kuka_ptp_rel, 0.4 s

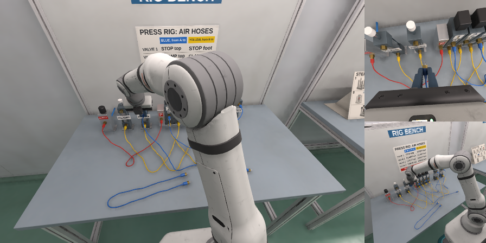R joints -31 21 95 -19 45 45, 606 269 991, 42 -2 -91, -4 -100 0, 12. Torso joints 390. Base. Head -6 40. Camera 8 141 1431, 76 -8 -64, -10 -99 0

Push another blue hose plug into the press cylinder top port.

PTP_REL {A1 0.99, A2 7.19, A3 -7.36, A4 1.68, A5 -0.44, A6 -4.00}
GRIP(0.0)
